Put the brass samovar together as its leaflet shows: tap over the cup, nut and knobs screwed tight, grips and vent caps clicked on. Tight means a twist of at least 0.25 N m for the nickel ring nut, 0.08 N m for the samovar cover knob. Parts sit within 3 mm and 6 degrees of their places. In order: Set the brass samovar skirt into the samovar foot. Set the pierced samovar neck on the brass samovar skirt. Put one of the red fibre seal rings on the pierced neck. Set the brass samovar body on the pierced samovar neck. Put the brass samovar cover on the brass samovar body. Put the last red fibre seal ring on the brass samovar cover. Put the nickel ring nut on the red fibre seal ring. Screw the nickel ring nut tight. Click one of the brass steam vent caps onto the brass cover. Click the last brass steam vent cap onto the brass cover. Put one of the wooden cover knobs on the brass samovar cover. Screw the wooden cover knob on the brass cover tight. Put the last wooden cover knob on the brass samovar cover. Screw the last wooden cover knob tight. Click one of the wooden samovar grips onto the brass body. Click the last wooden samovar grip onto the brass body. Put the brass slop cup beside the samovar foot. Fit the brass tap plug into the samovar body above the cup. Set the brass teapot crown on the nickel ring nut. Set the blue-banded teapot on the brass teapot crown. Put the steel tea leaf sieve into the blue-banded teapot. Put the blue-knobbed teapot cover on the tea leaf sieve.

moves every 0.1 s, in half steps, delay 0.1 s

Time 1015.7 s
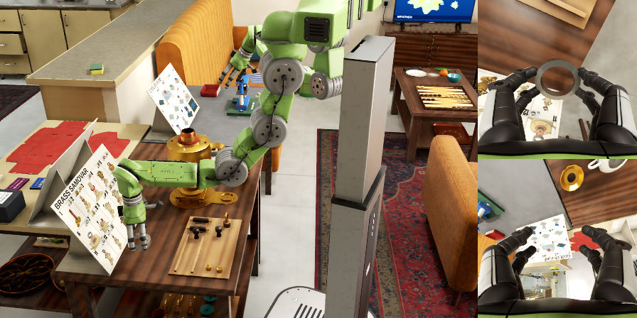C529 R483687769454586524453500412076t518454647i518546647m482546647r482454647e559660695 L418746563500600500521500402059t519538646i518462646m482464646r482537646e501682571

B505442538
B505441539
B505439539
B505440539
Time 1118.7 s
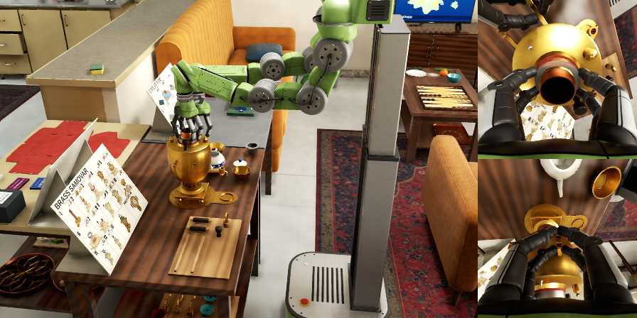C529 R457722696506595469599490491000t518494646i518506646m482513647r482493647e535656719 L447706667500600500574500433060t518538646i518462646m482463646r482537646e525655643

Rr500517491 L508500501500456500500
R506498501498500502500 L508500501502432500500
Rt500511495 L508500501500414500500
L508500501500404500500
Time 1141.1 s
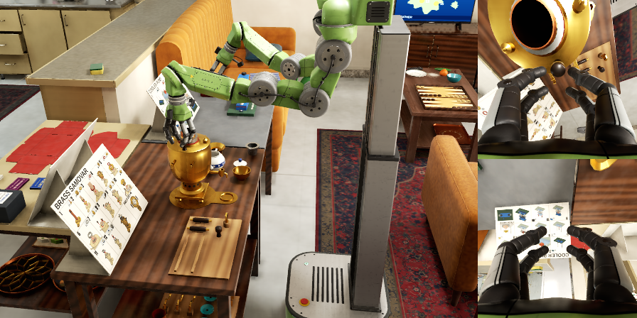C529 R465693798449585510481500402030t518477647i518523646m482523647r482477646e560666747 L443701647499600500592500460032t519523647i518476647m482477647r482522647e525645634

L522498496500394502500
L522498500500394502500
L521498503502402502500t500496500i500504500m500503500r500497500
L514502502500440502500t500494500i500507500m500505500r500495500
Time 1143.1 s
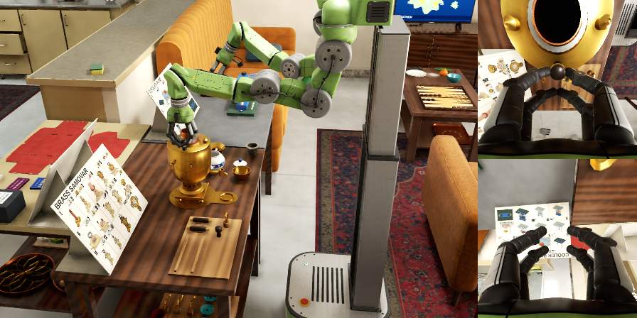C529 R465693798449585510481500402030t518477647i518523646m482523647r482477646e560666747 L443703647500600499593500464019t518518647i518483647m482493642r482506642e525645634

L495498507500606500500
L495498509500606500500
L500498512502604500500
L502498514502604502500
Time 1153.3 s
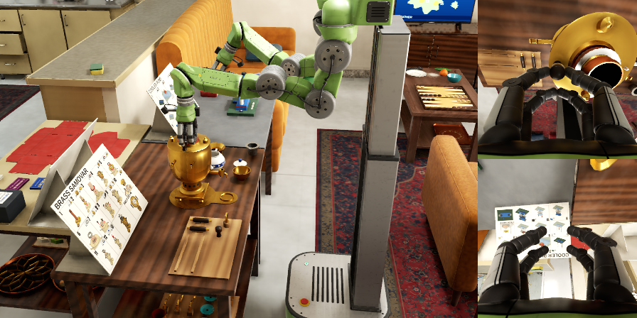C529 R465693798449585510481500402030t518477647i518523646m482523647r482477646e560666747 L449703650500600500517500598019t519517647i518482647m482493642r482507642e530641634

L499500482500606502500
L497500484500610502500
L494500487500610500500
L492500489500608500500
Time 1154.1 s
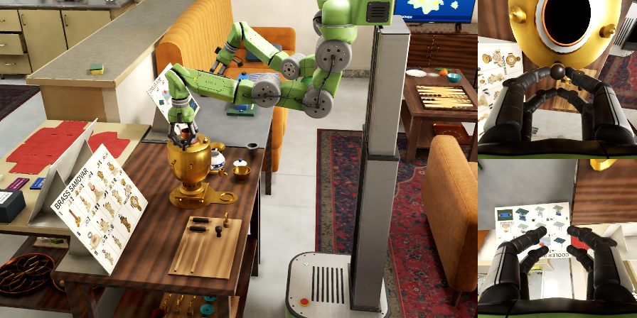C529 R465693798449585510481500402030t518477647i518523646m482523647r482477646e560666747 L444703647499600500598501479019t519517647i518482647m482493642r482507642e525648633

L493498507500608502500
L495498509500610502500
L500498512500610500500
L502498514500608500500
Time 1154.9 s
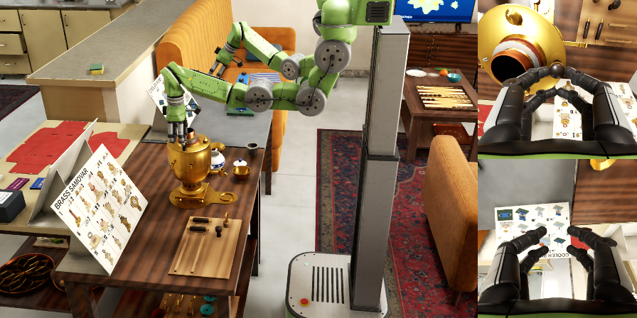C529 R465693798449585510481500402030t518477647i518523646m482523647r482477646e561666747 L440702652499600500478500402019t519516647i518481648m482493643r482507643e521652636

L514502498500504500500t500502500i500499499
L512502498t500502500i500498499m500498500r500502500
Lt500503500i500498500m500497500r500503500
Lt500505500i500495500m500493501r500508501
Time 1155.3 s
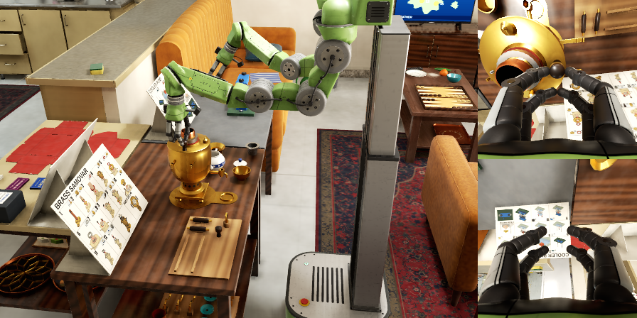C529 R465693798449585510481500402030t518477647i518523646m482523647r482477646e561666747 L440702652499600500473500404023t519519647i518481647m482492643r482508643e521653636

Lt500503500i500494500m500490502r500510502
Li500493500m500490503r500510503
Li500493500m500492503r500507503
Lt499500500i500493500r500505502
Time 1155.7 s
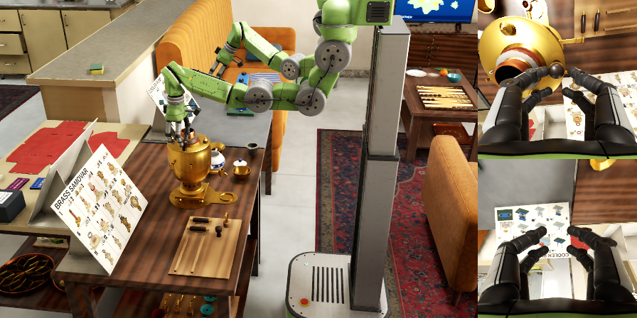C529 R465693798449585510481500402030t518477647i518523646m482523647r482477646e560666747 L440702652499600500473500404028t519523647i518479646m482481645r482519645e521653636

L510498500i500493501m500497501
L510494500500492500500i500492500
L509492494500452500500i500492501r500501500
L508494488500412500500
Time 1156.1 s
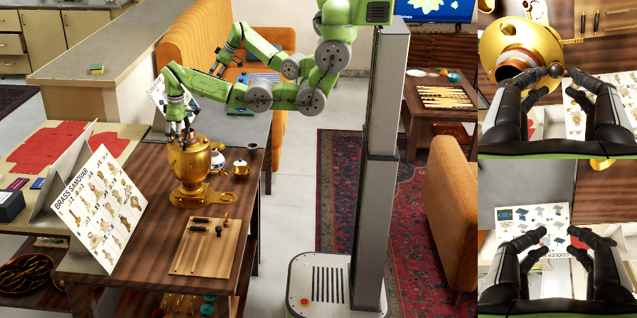C529 R465693798449585510481500402030t518477647i518523646m482523647r482477646e560666747 L440701651499600500479500402030t518523647i518477646m482478647r482522647e521651636

L510500484500394500500
L513502482500390500500
L515502481502390500500i500503500
L520502485502390502500i500506500
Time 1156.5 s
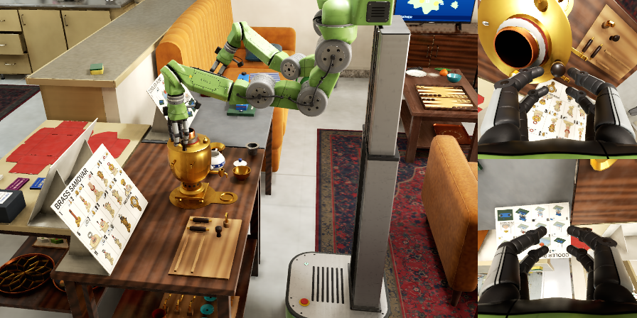C529 R465693798449585510481500402030t518477647i518523646m482523647r482477646e560666747 L441701649499600500555500416036t518523647i518471647m482478647r482523647e523647634

L522500488500390502500
L523500490500392500500
L521498494500392500500
L522498498500390502500
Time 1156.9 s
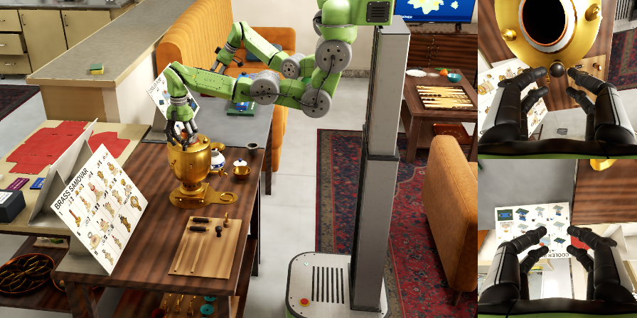C529 R465693798449585510481500402030t518477647i518523646m482523647r482477646e560666747 L444701646500600499599500484031t518523647i518476647m482478647r482523647e527643633

L521498503500392502500
L521498505502392502500
L519494507500392502500
L518494509500392502500
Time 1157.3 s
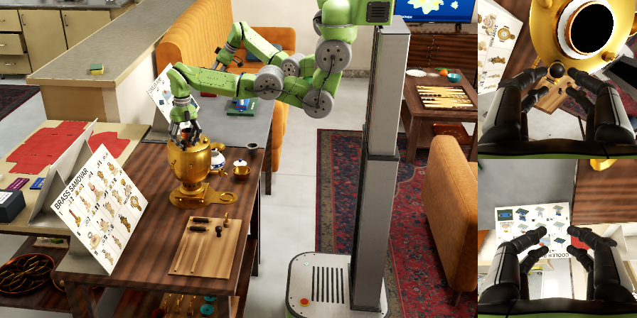C529 R465693798449585510481500402030t518477647i518523646m482523647r482477646e560666747 L448702647500600499579500562030t518523647i518477647m482478647r482523647e530640634

L514494512500390502500
L510496512500398502500t500496500i500503500m500503500r500497500
L507502507500436502500t500494500i500506500m500505500r500495500
L506508501t500494500m500505500r500495500
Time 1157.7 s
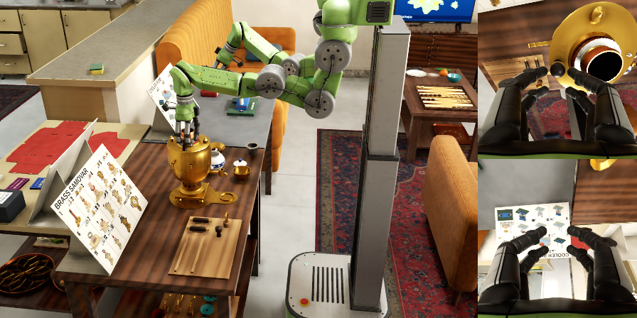C529 R465693798449585510481500402030t518477647i518523646m482523647r482477646e560666747 L449702650501600499515501599027t518521647i518478647m482479647r482521647e530640635

L508508499t500494500i500506500m500505500r500495500
L508506497t500498499i500502499m500501499r500499499
Lt500495498i500508497m500506498r500494498
Lt500491496i500514495m500510496r500490496
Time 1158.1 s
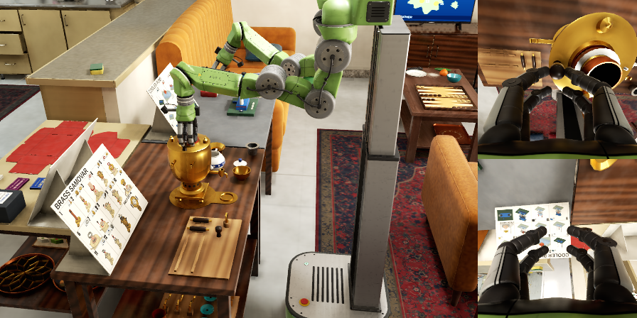C529 R465693798449585510481500402030t518477647i518523646m482523647r482477646e560666747 L449703651501600499511501599021t518518647i518481647m482484646r482517646e531641635

Lt500488495i500516494m500513495r500487495
hold
Lm500504498r500496498
Lr500497499
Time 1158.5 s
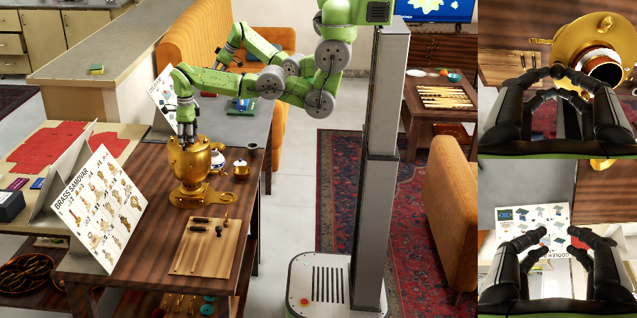C529 R465693798449585510481500402030t518477647i518523646m482523647r482477646e560666747 L449703651501600499511501599019t518517646i518482646m482494642r482507642e531641635

L505498495502506502500
L504500489502544502500
L501500484500586502500
L499500482500606502500
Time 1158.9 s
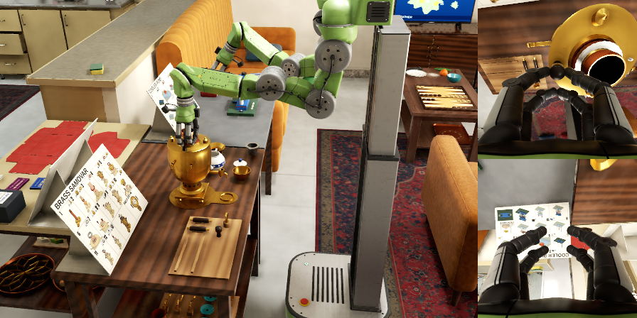C529 R465693798449585510481500402030t518477647i518523646m482523647r482477646e560666747 L449703649500600500543500590019t519517647i518482646m482493642r482507642e531642634

L497500484500610502500
L495502485498610502500
L494502487498608500500
L494502489498608500500
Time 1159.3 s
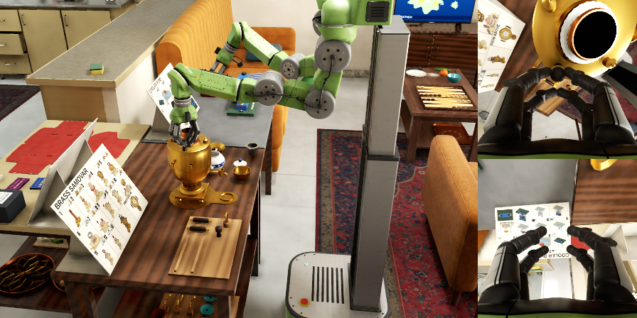C529 R465693798449585510481500402030t518477647i518523646m482523647r482477646e561666747 L446703648499600500595501530017t519517646i518484646m482493642r482507642e528646633

L492502489500610502500
L492502491498610500500
L492502491498610500500
L491502495498610502500i501511496m500503499
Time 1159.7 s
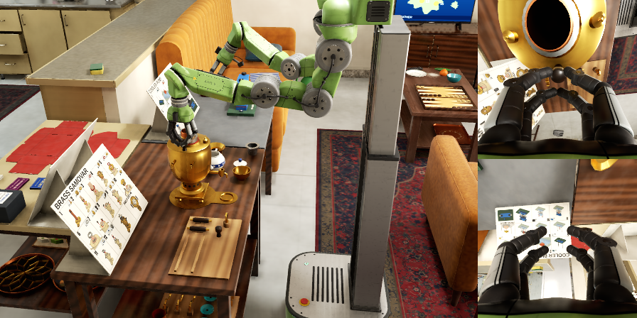C529 R465693798449585510481500402030t518477647i518523646m482523647r482477646e561666747 L443703649499600500587501450015t520516646i518485646m482493642r482507642e525649634

L492502499500608502500
L492502503500608502500i501512496
L495502509500610502500i501513495
L500502512498610502500i502514495
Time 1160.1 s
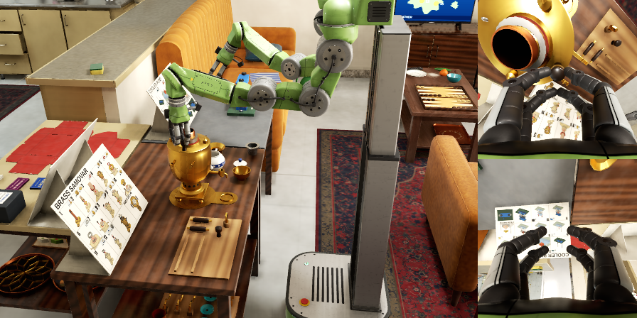C529 R465693797449585510481500402030t518477647i518523646m482523647r482477646e560666747 L441703650499600502522502403018t519516646i518482646m482493642r482507642e522651634

L506502513498602500500t499492497i501512496m500502499r500498499
L510500509500564500500t500497499i500505499m500501500r500499500
L513502504t501501500i500501500m500499500r500501500
Lt500501500i500499500m500499500
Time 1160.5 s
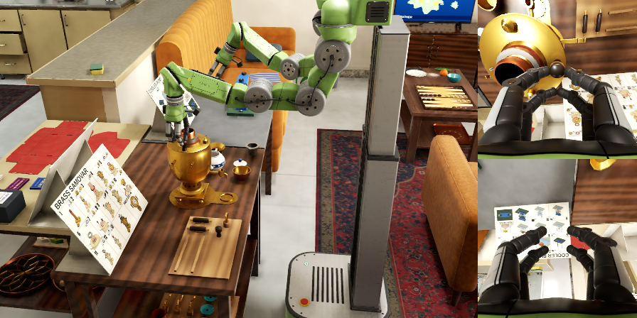C529 R465693798449585510481500402030t518477647i518523646m482523647r482477646e560666747 L440702652499600502474502403020t519518646i518482647m482493643r482507643e521652636

L512502498500500500500t500501500m500498500r500502500
Lt500502499i500497499m500497500r500503500
Lt500504499i500494499m500492501r500508501
Lt500504500i500493500m500490503r500510503e459526511
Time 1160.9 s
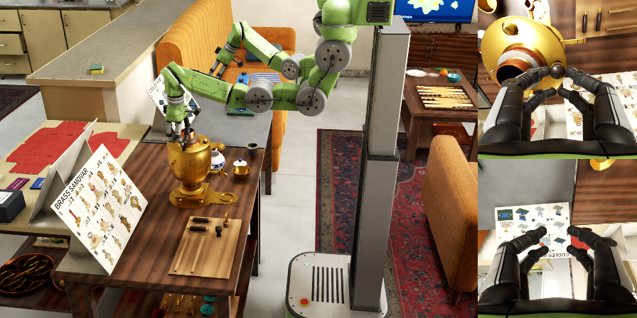C529 R465693798449585510481500402030t518477647i518523646m482523647r482477646e560666747 L440702652499600502473502404024t519521646i518481646m482489643r482511643e521653636

Lt499502501m500490503r500510503
Li500492500m500493502r500507502
Lm500495501r500505501
L511496502i500492501
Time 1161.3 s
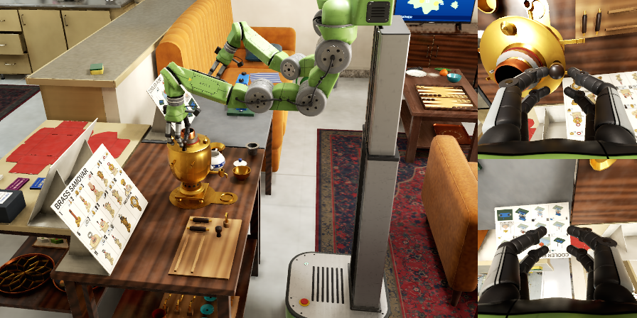C529 R465693797449585510481500402030t518477647i518523646m482523647r482477646e560666747 L440703651499600502473502404028t518523647i518479645m482479646r482521646e521653635

L511492502500492500500i500491502
L510492496500454500500
L508496488500412500500i500492502
L510500484500392500500i500494501
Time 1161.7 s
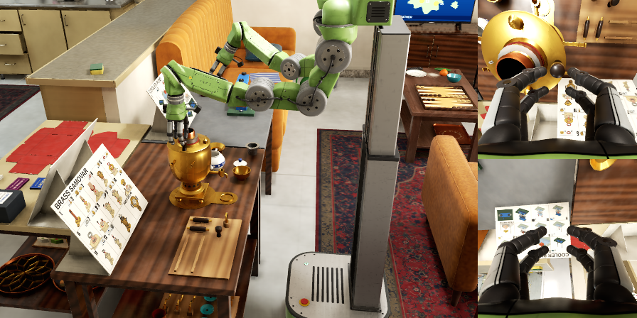C529 R465693798449585510481500402030t518477647i518523646m482523647r482477646e561666747 L440701650499600502506502400033t518523647i518474647m482478646r482522646e522650635

L511502484500390500500
L515502483500390500500i500502500
L518502485502390500500i500506500
L522502486502390500500i500506499
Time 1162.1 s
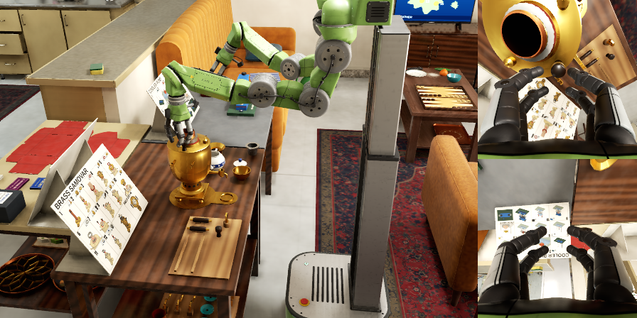C529 R465693798449585510481500402030t518477647i518523646m482523647r482477646e560666747 L442701648498600501578502437034t518523647i518473647m482478646r482522646e525646634

L523502490500390500500i500504499
L523500494500392500500
L522498498502392500500
L523500502502392500500
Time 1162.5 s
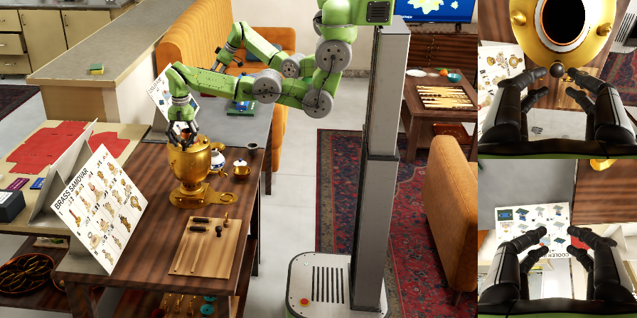C529 R465693798449585510481500402030t518477647i518523646m482523647r482477646e560666747 L445701647499600500599501515031t518523647i518476647m482478646r482522646e528642633

L521498505500390500500
L519498507500390500500
L518496509500390502500
L516496511500392502500
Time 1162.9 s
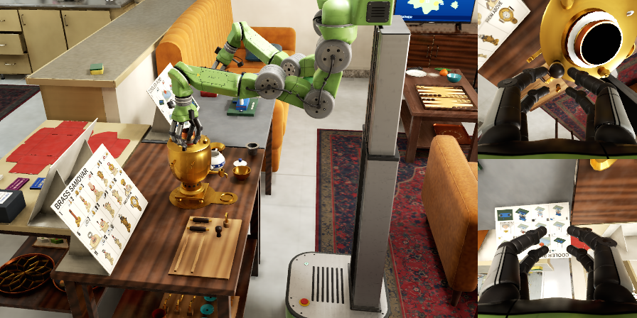C529 R465693798449585510481500402030t518477647i518523646m482523647r482477646e560666747 L448702648500600499556501583031t518523647i518476647m482478646r482522646e530640634

L512496512502400502500t500497500i500503500m500502501r500498501
L509502507502436502500t500494500i500505500m500504501r500496501
L506508501500478500500i500505500
L506510499t500494500i500505500m500506500r500494500
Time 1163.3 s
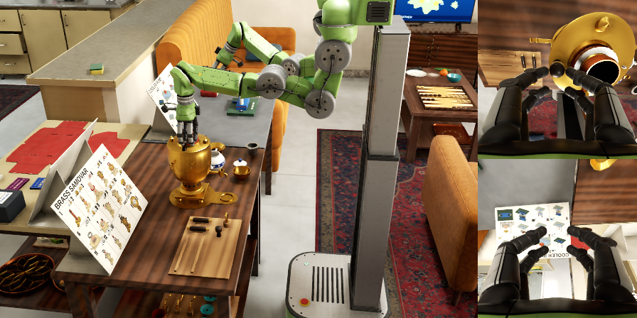C529 R465693798449585510481500402030t518477647i518523646m482523647r482477646e560666747 L449702650501600500510500599022t518518647i518480647m482480647r482519647e531640634

L506506497t500499499i500501499m500502499r500498499
Lt500495498i500507498m500507498r500493498e459550509
L508500497500500502500t500492496i500513495m500511495r500489495
Lt500489496i500515495m500513495r500487495
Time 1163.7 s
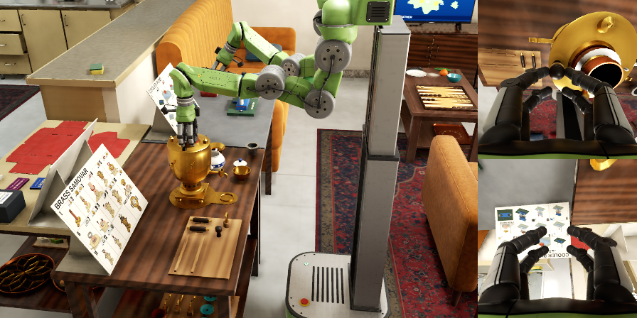C529 R465693798449585510481500402030t518477647i518523646m482523647r482477646e560666747 L449703650501600499511501599020t518517646i518481646m482488645r482512645e531641634

hold
Lt500489496i500515495
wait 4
L506496497
hold
hold
L505498491500546502500
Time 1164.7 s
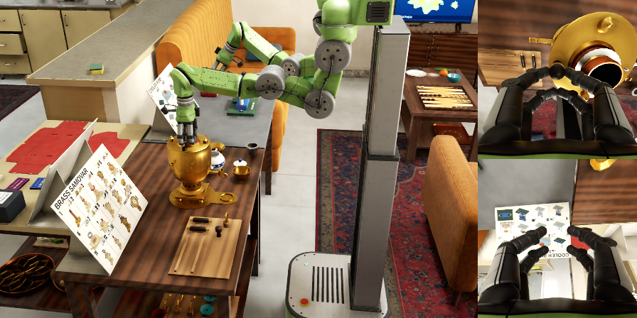C529 R465693798449585510481500402030t518477647i518523646m482523647r482477646e560666747 L449703650501600499511501599019t518517646i518482646m482494643r482506643e531641634

L501498484500592502500
L499498482500608502500
L497502484500608500500
L498502486500608500500
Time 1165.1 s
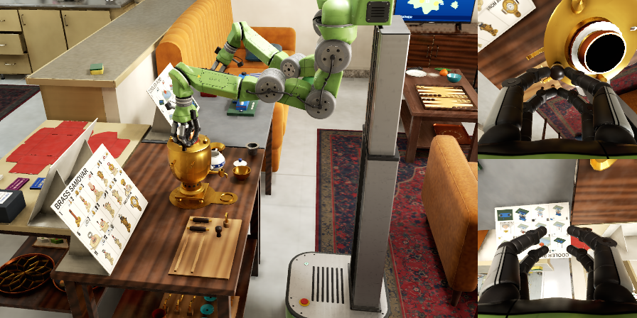C529 R465693798449585510481500402030t518477647i518523646m482523647r482477646e560666747 L447703648499600499575501566018t519516646i518483646m482494643r482506643e529644634

L496502487498610500500
L494502489498610500500
L494504489498610500500
L494504489498610500500
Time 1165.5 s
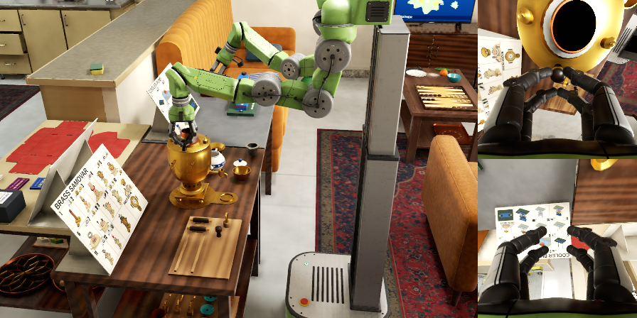C529 R465693799449585510481500402030t518477647i518523646m482523647r482477646e561666747 L444702648499600500599501489014t520515646i518485645m482494643r482506643e527647634

L493504493500610500500
L491502493498608500500i501509497
L491502495498608502500i501507497
L495502505500610502500i501505498
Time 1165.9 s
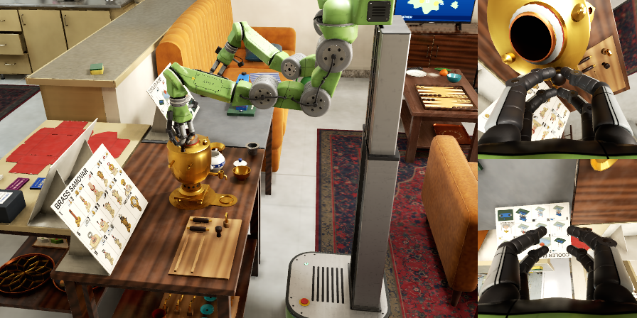C529 R465693798449585510481500402030t518477647i518523646m482523647r482477646e560666747 L442703649498600500559501420004t520511645i518491644m482494643r482506643e524650634

L498500511500608500500i501503499
L500498512498608500500t499494498i500506498m500506498r500494498
L503498516500602502500i500503499
L502498512500564502500t499500500i500497501m500501500r500499500
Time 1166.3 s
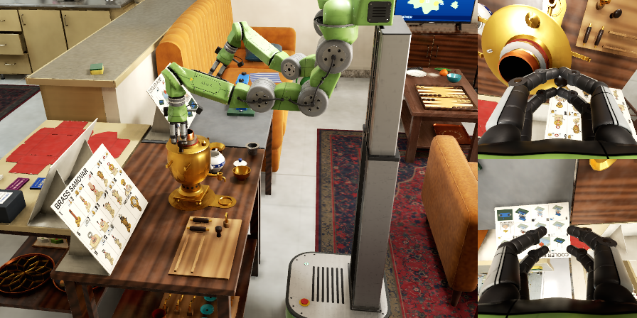C529 R465693797449585510481500402030t518477647i518523646m482523647r482477646e560666747 L441703651499600501484501401000t520508644i518495642m482494643r482506643e522653635

L501498506500522502500t499509502i500489504m500491503r500509503
Lt499514502i500483504m500484503r500516503
L502500502500500500500t499515502i500482504m500485503r500515503
Lt498514502i500479504
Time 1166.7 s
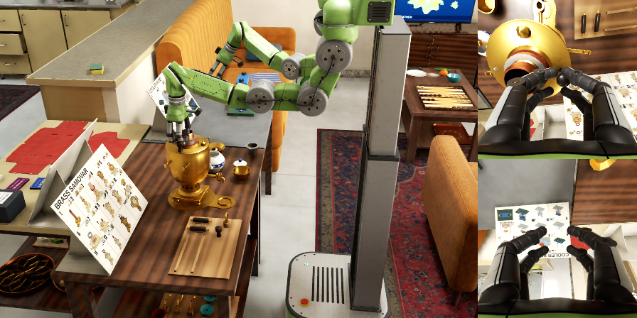C529 R465693797449585510481500402030t518477647i518523646m482523647r482477646e560666747 L441702651498600501473500404014t520520646i518490644m482482646r482519646e521653636

Li500479504m500495501
Lt499500500i500479503
Li500478503m500499500
L510498511t500497500i500477503
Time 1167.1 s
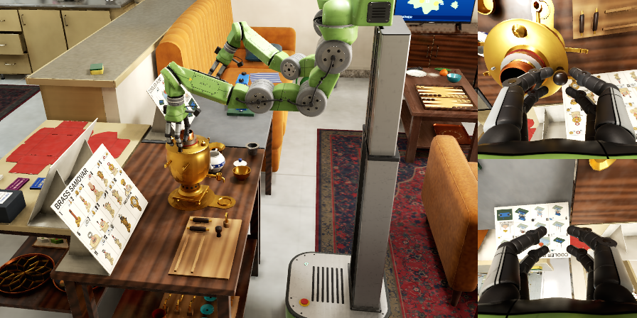C529 R465693797449585510481500402030t518477647i518523646m482523647r482477646e560666747 L440702650499600501472500404023t518524646i518485645m482477647r482523647e521653635

L510494511500490500500i500476503
L509494505500454500500i500476503
L510500496500416500500i500479503
L511506492502398500500
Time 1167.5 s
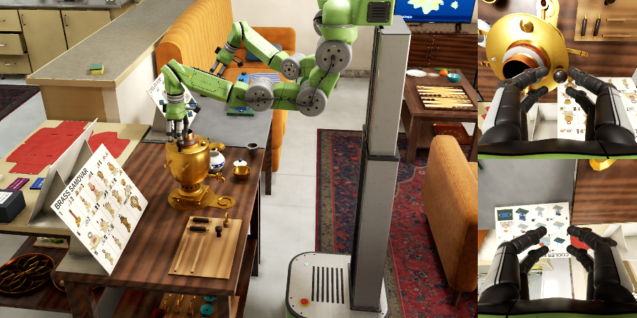C529 R465693798449585510481500402030t518477647i518523646m482523647r482477646e560666747 L440700650498600501502501400030t518523646i518477646m482477647r482523647e522650635

L511510492502396500500
L513510492500396500500
L519508493500396500500i500488501
L523504490500396500500i500504500
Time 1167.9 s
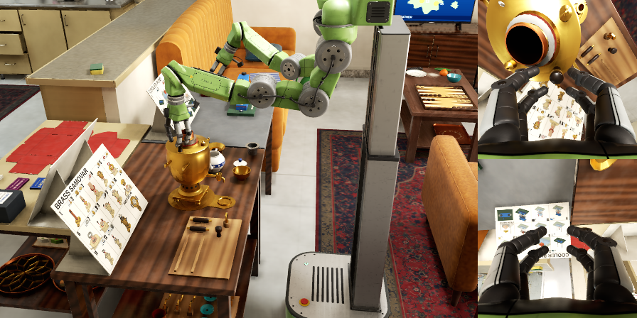C529 R465693798449585510481500402030t518477647i518523646m482523647r482477646e560666747 L441701648498600500571502429047t518523646i518460648m482477647r482523647e524647634

L525502490502398500500i500514499
L525502492502400500500i500515498
L521500494502400500500i500511498
L520500497500400500500
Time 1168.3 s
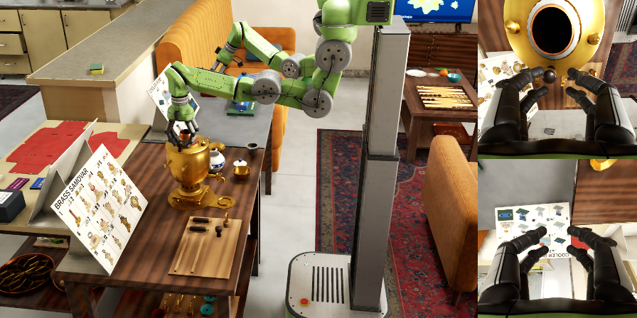C529 R465693798449585510481500402030t518477647i518523646m482523647r482477646e561666747 L445701647499600500600501499034t518523646i518473647m482477647r482523647e528643633

L520502499500400500500
L522504500500400500500i500506499
L524504500500408498500t500498500i500502500m500503500r500497500
L520510497502442498500t500495500i500501500m500505500r500495500
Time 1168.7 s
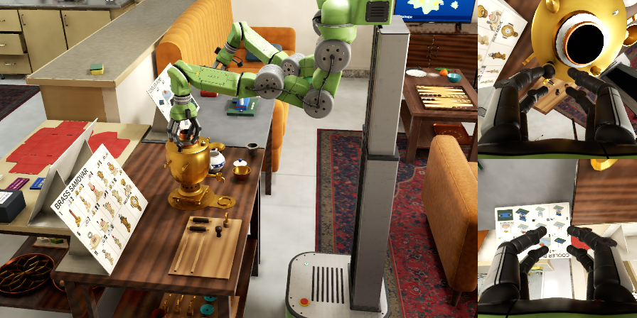C529 R465693798449585510481500402030t518477647i518523646m482523647r482477646e560666747 L447701648499600499575501566036t518522646i518471647m482477647r482522647e530640634

L513514496i500501500m500505500r500495500
L510512496t500495500i500500501m500505500r500495500
L502496502t500495500i500501500m500505500r500495500
L502496502500500502500t500499500i500505499m500504499r500496499
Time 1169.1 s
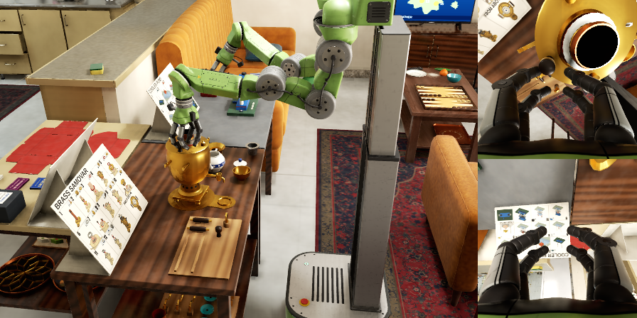C529 R465693797449585510481500402030t518477647i518523646m482523647r482477646e560666747 L448703647500600499569500573033t518516646i518467647m482483647r482516647e530641633

L504496501t500497498i500511498m500507497r500493497
Lt500494497i500516496m500511495r500489495
Lt500493497i500517496m500510496r500490496
Lt500493498i500518496m500509497r500491497
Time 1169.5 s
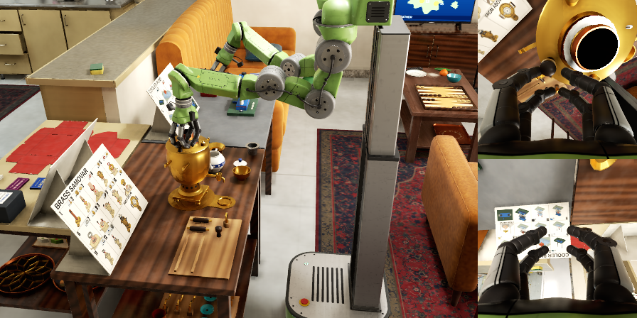C529 R465693798449585510481500402030t518477647i518523646m482523647r482477646e560666747 L448703647500600499568501573024t518510644i518470647m482493643r482507643e530641633

Li500518495
L509494505t500497499m500507498r500493498
Lm500506498
L505494503t500502501i500514496m500502499r500498499
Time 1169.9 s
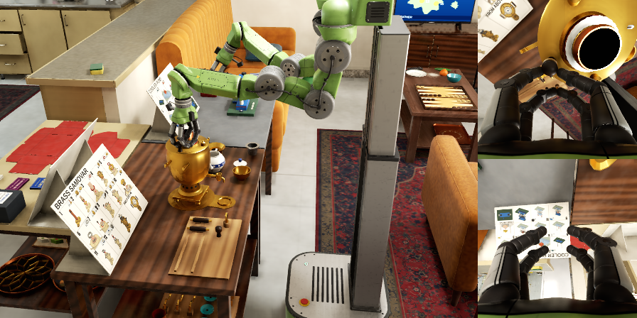C529 R465693797449585510481500402030t518477647i518523646m482523647r482477646e560666747 L447703647500600499568501573018t518506643i518472647m482494644r482506644e530640633

L498494498t500510503i500510499m500492502r500508502
L493494497t500516504i500505500m500485503r500516503
L491492497t500514503m500485503r500516503
L493494495t500508501
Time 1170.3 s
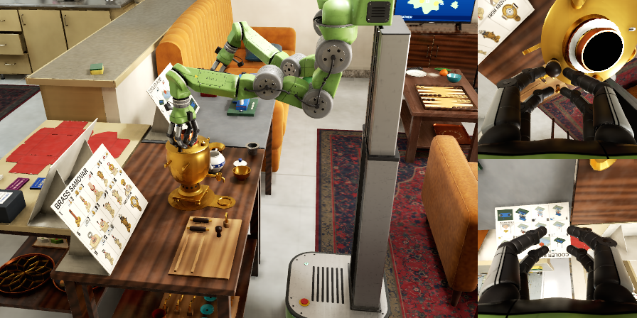C529 R465693798449585510481500402030t518477647i518523646m482523647r482477646e561666747 L445703646500600499568500573029t518521647i518476647m482482646r482518646e527640633

L495496495i500502500
L501496494i500501500
hold
hold
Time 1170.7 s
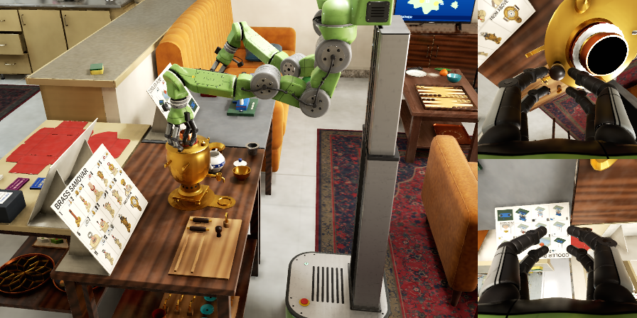C529 R465693798449585510481500402030t518477647i518523646m482523647r482477646e561666747 L444703646501600499569500573030t518523647i518477647m482477647r482523647e526640633

Lt500498500i500502500m500503500r500497500
Lt500495500i500505500m500505500r500494500
Li500505500m500506500
Lt500495500i500505500m500506500r500494500
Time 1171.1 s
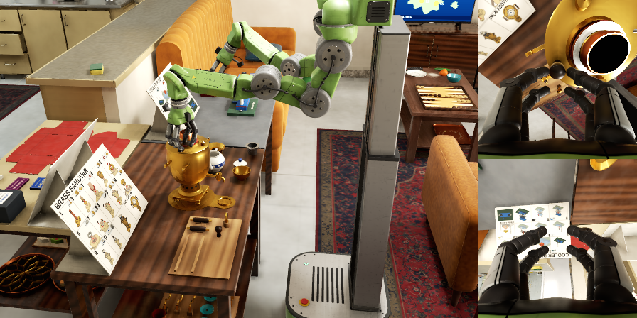C529 R465693798449585510481500402030t518477647i518523646m482523647r482477646e560666747 L444703646501600499569500573023t518519647i518480647m482481647r482518647e526640633

Lt500498500i500501500
Lt500496499i500506498m500505498r500494498
Lt500492496i500513495m500510495r500489495
Lt500488495i500518493m500514493r500486493
